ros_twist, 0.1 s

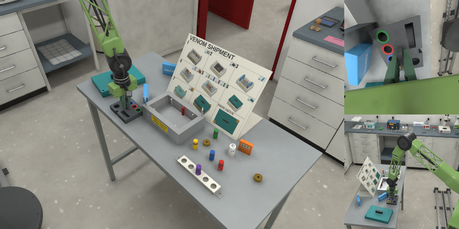R 801 14 31, 0 -1 -100, -93 -38 0, 11. Base. Camera 721 -900 818, 22 70 -68, 95 -31 -1

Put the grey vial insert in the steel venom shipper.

twist: {linear: {x: 0.000, y: 0.000, z: 0.014}, angular: {x: 0.00, y: 0.00, z: 0.00}}
gripper: {position: 0.000}
cmd_vel: {linear: {x: 0.000, y: 0.000}, angular: {z: 0.00}}
